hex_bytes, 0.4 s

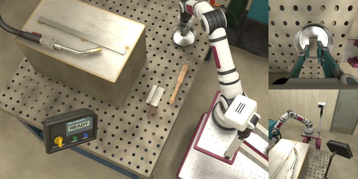R 181 1888 1203, 0 100 0, 90 0 -44, 23. Camera 1976, -5 91 40, 100 6 0

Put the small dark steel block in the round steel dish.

7FE7FE8A1800800800FFF
